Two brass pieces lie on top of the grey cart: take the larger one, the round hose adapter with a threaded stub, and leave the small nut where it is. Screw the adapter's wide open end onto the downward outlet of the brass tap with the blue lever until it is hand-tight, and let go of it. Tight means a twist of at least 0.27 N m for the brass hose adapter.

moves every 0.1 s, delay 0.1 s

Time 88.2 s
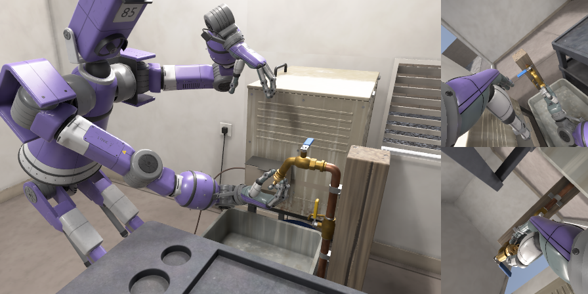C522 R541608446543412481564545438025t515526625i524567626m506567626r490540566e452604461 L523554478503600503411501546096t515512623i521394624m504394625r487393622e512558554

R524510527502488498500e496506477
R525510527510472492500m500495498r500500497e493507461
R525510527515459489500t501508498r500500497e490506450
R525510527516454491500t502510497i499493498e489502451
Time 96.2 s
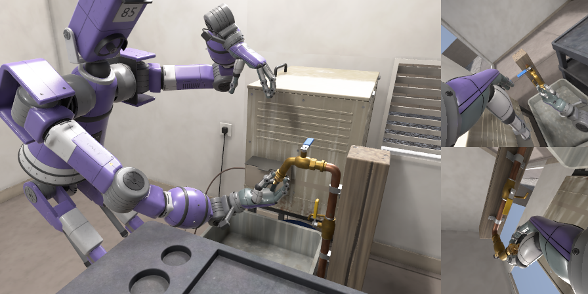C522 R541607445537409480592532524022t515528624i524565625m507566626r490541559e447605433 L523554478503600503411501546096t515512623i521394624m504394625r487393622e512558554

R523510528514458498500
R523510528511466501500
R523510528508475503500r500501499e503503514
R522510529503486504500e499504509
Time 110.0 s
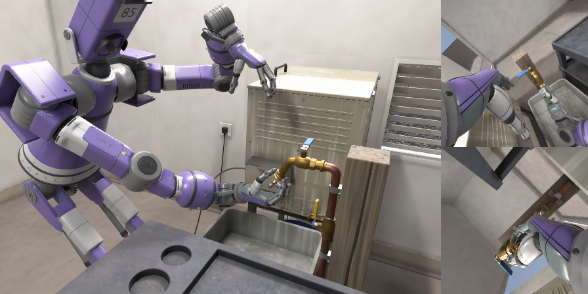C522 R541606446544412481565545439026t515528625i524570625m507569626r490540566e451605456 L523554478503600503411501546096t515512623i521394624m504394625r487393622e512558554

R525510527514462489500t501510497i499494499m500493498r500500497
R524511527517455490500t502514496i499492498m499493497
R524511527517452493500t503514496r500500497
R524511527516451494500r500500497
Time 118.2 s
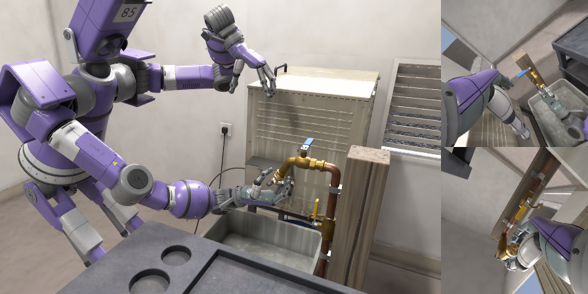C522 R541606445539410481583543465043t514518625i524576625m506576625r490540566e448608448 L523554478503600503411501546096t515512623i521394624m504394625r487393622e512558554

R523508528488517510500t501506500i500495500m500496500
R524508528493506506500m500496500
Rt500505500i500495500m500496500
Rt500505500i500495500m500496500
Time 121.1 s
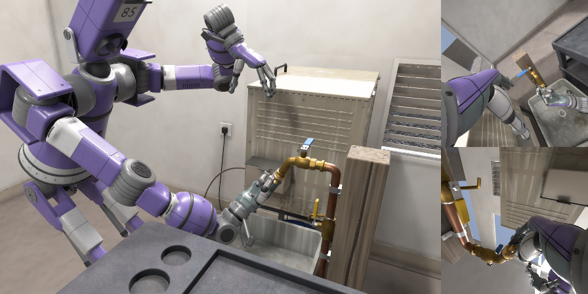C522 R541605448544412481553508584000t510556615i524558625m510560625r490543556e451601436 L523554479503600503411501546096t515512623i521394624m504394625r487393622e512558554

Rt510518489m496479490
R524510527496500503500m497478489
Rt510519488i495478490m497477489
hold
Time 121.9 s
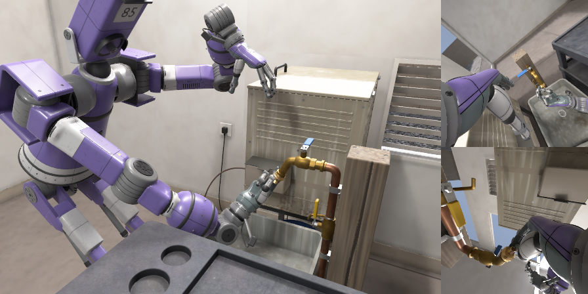C522 R542606449545413481549507587000t510555617i521553624m506560626r490543556e452601438 L523554478503600503411501546096t515512623i521394624m504394625r487393622e512558554

R519508525497501502500t509521487m499477487
R517507526497500500500
R517507527496500499500t509520487
R519510525t507511493i498492495m499483490r500500502
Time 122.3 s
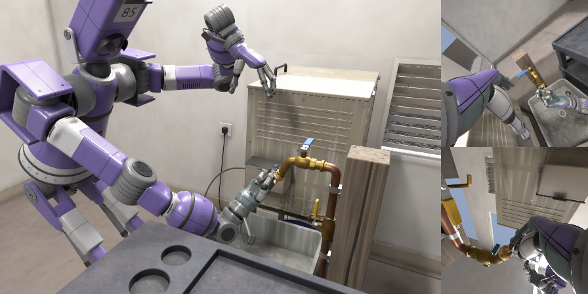C522 R540605450544412481549505587000t511556617i523551624m506560626r490543556e452601437 L523554478503600503411501546096t515512623i521394624m504394625r487393622e512558554

Rt505487504i502511502m500499497r500499505
R524511524497500503500t503466507i502523504m501513499r500497509
Rt503464507i503525504m501516500
Rt502474504i500519502r500499505
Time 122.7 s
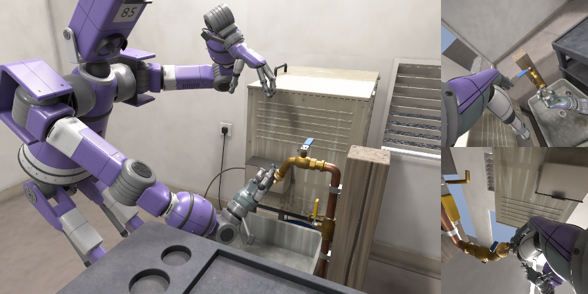C522 R538604450541411481549504587000t512552618i523551622m506560625r490542559e451601437 L523554478503600503411501546096t515512623i521394624m504394625r487393622e512558554

hold
hold
hold
hold
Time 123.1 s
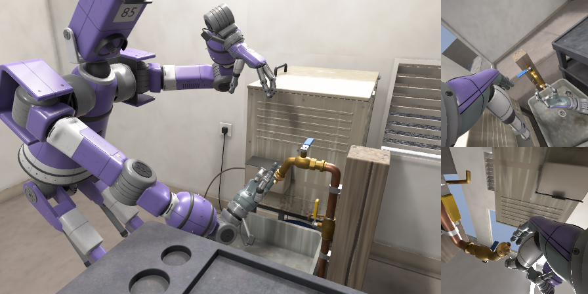C522 R539604450541411481549503587042t515519625i524575626m507576625r490540566e451601437 L523554478503600503411501546096t515512623i521394624m504394625r487393622e512558554

R525510527496501504500
R526512523494506504500e496505497
R527514518491513504500e493507496
R529515516485525506500e489507487
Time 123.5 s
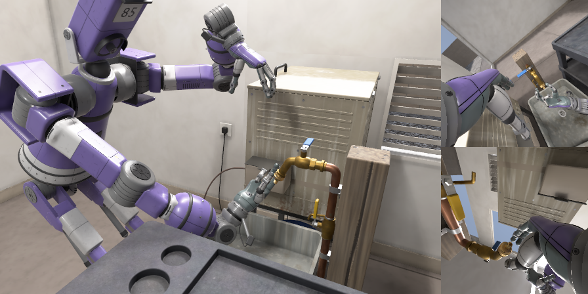C522 R539605448540411480554505584043t515518625i524576626m507576625r490540566e451602436 L523554478503600503411501546096t515512623i521394624m504394625r487393622e512558554

R530514517480538508500
R528513521477544511500
R526512525477545513500
R524510526476547513500e495512520
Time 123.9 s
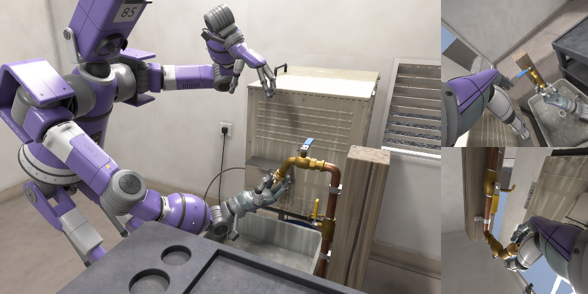C522 R541606445537409479585524546043t515518625i524576626m507576625r490540566e446607433 L523554478503600503411501546096t515512623i521394624m504394625r487393622e512558554

R524510527475548513500e509502533
R524510528477545514500e516494539
R524509528480539514500e516491541
R523508528484529512500e512491536
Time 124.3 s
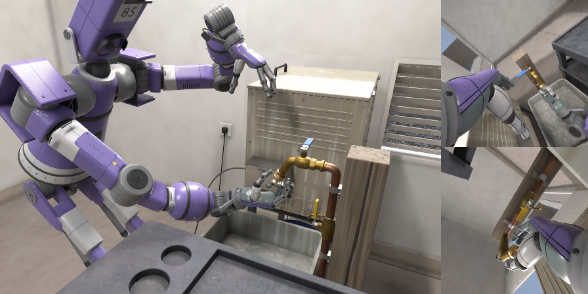C522 R541607444538409481584542466043t515518625i524576626m507576625r490540566e447608444 L523554478503600503411501546096t515512623i521394624m504394625r487393622e512558554

R523509528488518510500t500502500i500499500m500499500e507494524
R523509528492510508500t500507500i500494500m500495500e504496513
R523509528495504505500m500495500e502498505
Rt500506500i500494500m500495500e501500501
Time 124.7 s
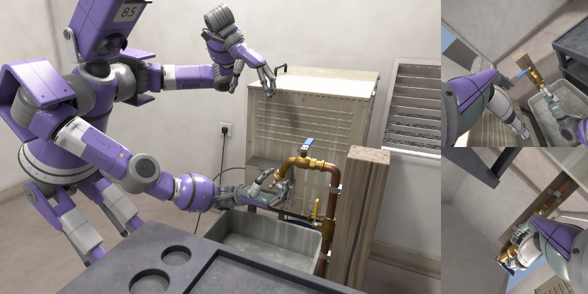C522 R541607444542411481569544443038t515521625i524574626m507574625r490540566e451606455 L523554478503600503411501546096t515512623i521394624m504394625r487393622e512558554

Rt500505500i500494500m500495500
Rt500505500i500494500m500495500
Rt500500499i500493500m500494500
Ri500494499m500499499
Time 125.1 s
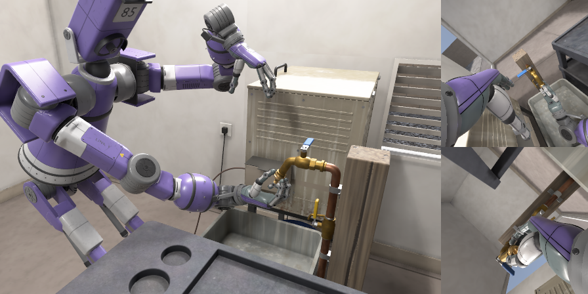C522 R541606444542411481569544442025t515527625i524564626m507568626r490540566e451606455 L523554478503600503411501546096t515512623i521394624m504394625r487393622e512558554

Rt500502499i500498499m500498499
Rt501520495i499492497m499491496r500500499
Rt503532489i498487495m499485494r500500497
R524510528500491500500t503532488i497485495m499484494
R525511528507478495500t503532487i497485495m499483493r500500497
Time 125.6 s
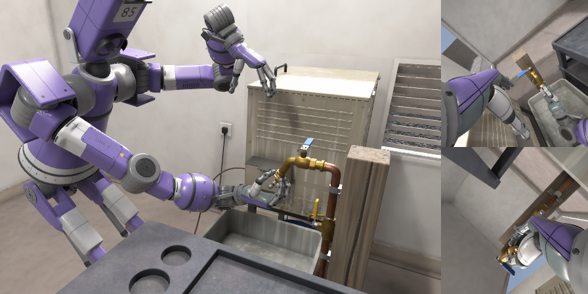C522 R541606444541411481569544442020t516529624i524561625m506567625r490540565e451605455 L523554478503600503411501546096t515512623i521394624m504394625r487393622e512558554

R525512529511468493500t501532485i497486494m499480491r500500497
R525512531511464494500t500534483i497487494m500478490
R524510535511461495500t498526486i498490495m500480491r500501497
R522509536512461495500t498520489i498489495m499479491
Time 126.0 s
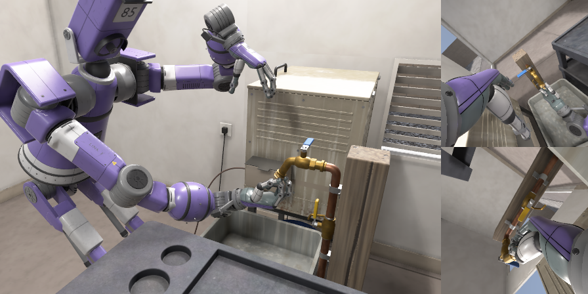C522 R541606442537409479590540482000t522549618i522551622m506564625r490540561e447608441 L523554478503600503411501546096t515512623i521394624m504394625r487393622e512558554

R521509536512461495500i498484493m497477490r500501497
R521509536511461495500t499521488m497475489
R520507536512461496500t499521487i495484493m496474488r500501498
R519506537512460497500t499522487i492486494m495472487
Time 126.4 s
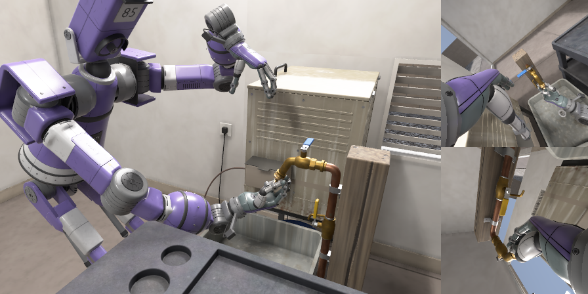C522 R542607442537410479590529534000t522550618i527552623m509567626r490541558e447604431 L523554478503600503411501546096t515512623i521394624m504394625r487393622e512558554

R518504539508469498500r500501499
R517504538501485500500r500501499
Rm496469485
hold
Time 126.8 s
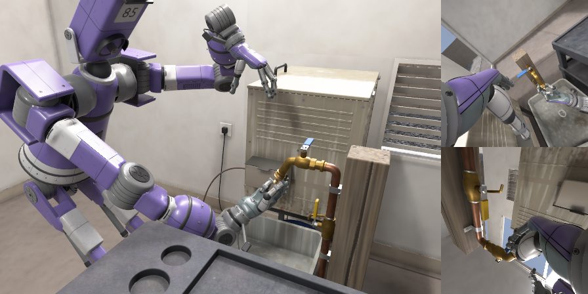C522 R543608442542412479566514573000t521552618i529552624m510570628r490543556e450602434 L523554478502600504411501546096t515512623i521394624m504394625r487393622e512558554

R522507528496500503500
hold
Rt501518488i491484493m497469485
hold
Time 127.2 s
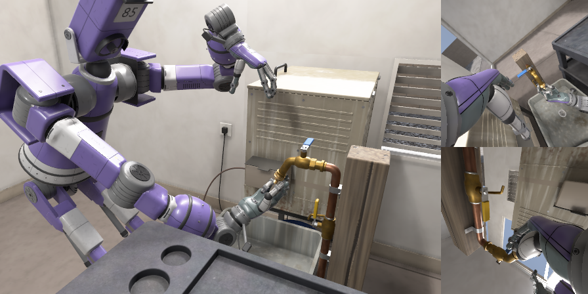C522 R543608441543412479567515573000t519557616i528550623m507568628r490543556e450602435 L523554478503600503411501546096t515512623i521394624m504394625r487393622e512558554

Ri493484492
R517506533t504515490i496482491m498475487
R516507533t504510494i497487493m498477488r500500501
R516509533t502488504i500505500m500491494r500498505
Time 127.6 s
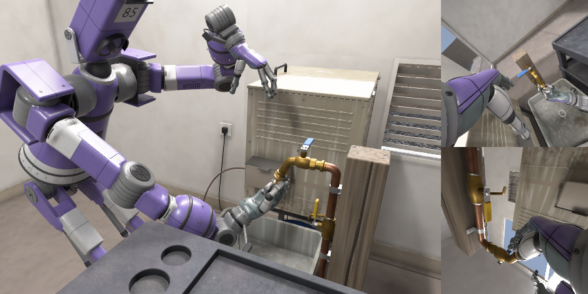C522 R544608441543412479567516572000t515557615i523550624m506565628r490543556e450602435 L523554478502600503411501546096t515512623i521394624m504394625r487393622e512558554

R514512533t501464509i502520502m500508497r500496507
R513516535t501464510i502519502m497512499r500498507
R512519534495503503500t501475510i501511503m498494499r500500506
R512523533492511505500t500490503i500502501m499495500e486511489
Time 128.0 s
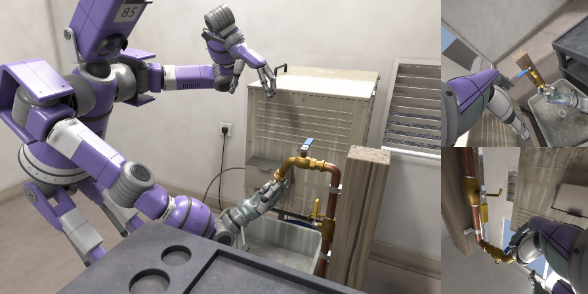C522 R541610443542412479567514573018t515535622i523564625m507572625r490540563e450604437 L523554478503600503411501546096t515512623i521394624m504394625r487393622e512558554

R506527536488518507500t500493500i500505500m499501500
R498527540485524508500t500488500i500512500m500512500
R491525543484527509500t500485500i500516500m500516500
R488522545485527509500t500487500i500514500m500514500
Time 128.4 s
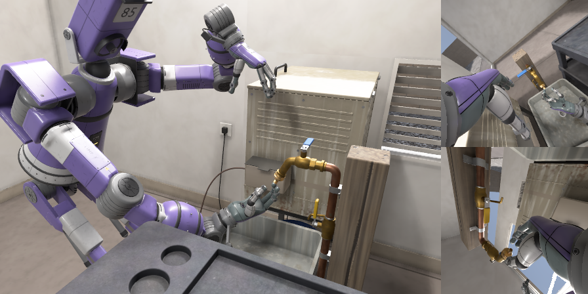C522 R536616446541412478579523557031t515523625i523569625m506570625r490541566e442610432 L523554478503600503411501546096t515512623i521394624m504394625r487393622e512558554

R491517543487522507500
R496513539488516506500
R505510534491510505500t500498500
R515509528494505504500
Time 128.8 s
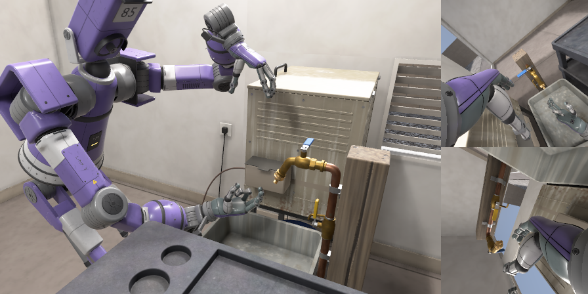C522 R521621454540412477591537519062t515509625i523586625m506586625r490541566e431619433 L523554478503600503411501546096t515512623i521394624m504394625r487393622e512558554

hold
R523508526
R522508526
R522508525
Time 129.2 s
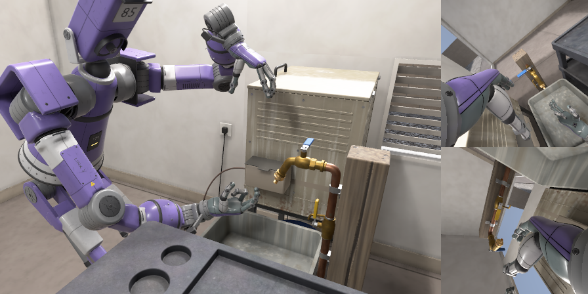C522 R519621454540411476592538514063t515507625i523586625m506586625r490541566e429620433 L523554478503600503411501546096t515512623i521394624m504394625r487393622e512558554

hold
hold
hold
hold
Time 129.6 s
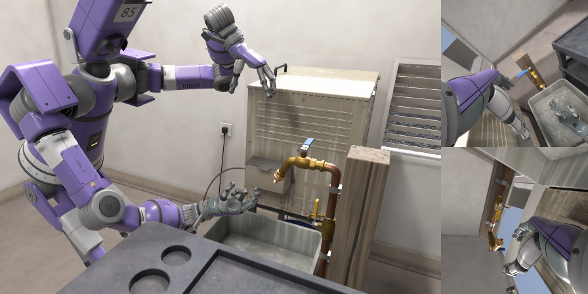C522 R519621454540411476592537514063t515507625i523586625m506586625r490541566e429620433 L523554478503600503411501546096t515512623i521394624m504394625r487393622e512558554

hold
hold
hold
hold
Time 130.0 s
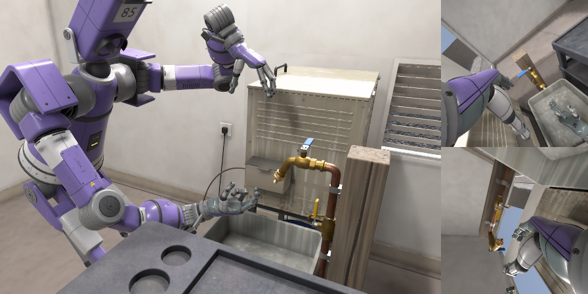C522 R519621454540411476592537514063t515507625i523586625m506586625r490541566e429620433 L523554478503600503411501546096t515512623i521394624m504394625r487393622e512558554

hold
hold
hold
hold
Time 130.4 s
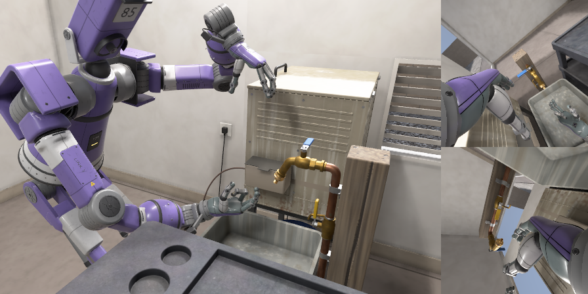C522 R519621454540411476592537514063t515507625i523586625m506586625r490541566e429620433 L523554478503600503411501546096t515512623i521394624m504394625r487393622e512558554

done
